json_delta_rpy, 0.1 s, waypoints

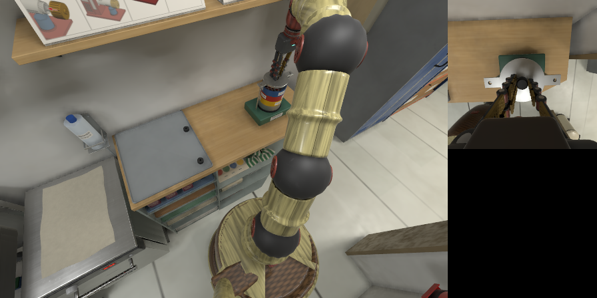R 583 -408 249, 8 0 -100, 3 -100 1, 26. Base. Camera 39 155 775, 47 -24 -85, -46 -89 0

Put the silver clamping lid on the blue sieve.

{"arm": {"position": {"x": -0.2, "y": 0.2, "z": -3.9}, "rotation": {"roll": 0.0, "pitch": 0.0, "yaw": -0.1}, "grip": 0.00}, "base": {"forward": 0.5, "left": -0.8, "turn_left": 0.0}}
